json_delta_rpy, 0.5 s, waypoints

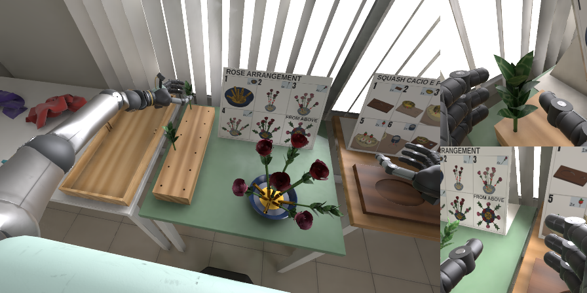R 540 -409 254, 85 36 -38, 38 -93 -2, 66, tips 0 -43 145, 23 41 146, 0 41 146, -23 41 146. L 803 295 165, 72 -62 -31, -67 -74 -8, 53, tips 0 37 145, 23 -34 147, 0 -34 147, -23 -35 146. Base. Camera 128 13 739, 59 11 -80, 18 -98 0

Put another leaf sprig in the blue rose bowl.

{"right": {"position": {"x": -0.7, "y": 0.4, "z": 0.4}, "rotation": {"roll": 0.0, "pitch": -0.1, "yaw": 0.0}, "grip": 0.53, "thumb": {"thumb_x": 0.0, "thumb_y": 0.3, "thumb_z": 0.0}, "index": {"index_x": 0.0, "index_y": 0.7, "index_z": -0.1}, "middle": {"middle_x": 0.0, "middle_y": 0.6, "middle_z": -0.1}, "ring": {"ring_x": 0.0, "ring_y": -0.2, "ring_z": 0.0}}, "left": {"position": {"x": 7.7, "y": -6.7, "z": -3.0}, "rotation": {"roll": 0.0, "pitch": 0.0, "yaw": 0.2}, "grip": 0.28, "thumb": {"thumb_x": 0.0, "thumb_y": -9.9, "thumb_z": 0.1}, "index": {"index_x": 0.0, "index_y": 10.9, "index_z": 0.1}, "middle": {"middle_x": 0.0, "middle_y": 9.2, "middle_z": 0.1}, "ring": {"ring_x": 0.0, "ring_y": 9.2, "ring_z": 0.1}}}
